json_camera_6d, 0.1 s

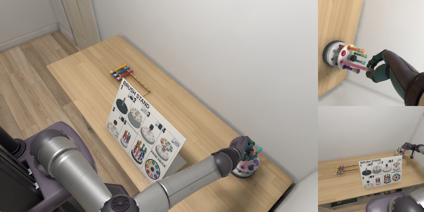R 356 188 877, 81 41 42, 6 -77 63, 11, tips 15 33 124, 23 57 126, 7 60 125, -10 43 56, -22 42 51. Base. Camera 1836, 0 -62 -79
{"arm": {"position": [0.356, 0.188, 0.877], "rotation": [-0.584, 0.487, 0.649, 0.057, -0.773, 0.632], "gripper": 0.011, "thumb": [0.015, 0.033, 0.124], "index": [0.023, 0.057, 0.126], "middle": [0.007, 0.060, 0.125], "ring": [-0.010, 0.043, 0.056], "little": [-0.022, 0.042, 0.051]}, "base": [0.000, 0.000, 0.000]}

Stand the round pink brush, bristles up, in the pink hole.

{"arm": {"position": [0.356, 0.193, 0.884], "rotation": [-0.589, 0.486, 0.646, 0.056, -0.773, 0.632], "gripper": 0.000, "thumb": [0.016, 0.045, 0.121], "index": [0.022, 0.052, 0.123], "middle": [0.006, 0.054, 0.122], "ring": [-0.010, 0.043, 0.056], "little": [-0.022, 0.042, 0.051]}, "base": [0.000, 0.000, 0.000]}
